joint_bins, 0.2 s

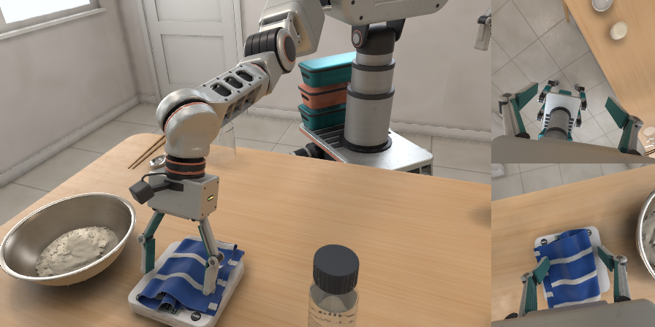R joints 64 36 36 28 138 87 -28, 613 -832 47, 22 -27 -94, -71 -70 3, 109. L joints 120 7 -102 89 -94 99 -132, 495 -19 284, 0 0 -100, 0 -100 0, 144. Torso joints 251. Camera 1090 -860 534, -81 28 -52, 37 93 -7

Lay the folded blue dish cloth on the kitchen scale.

127 127 129 131 129 131 127 199 128 128 128 128 128 128 128 255 128
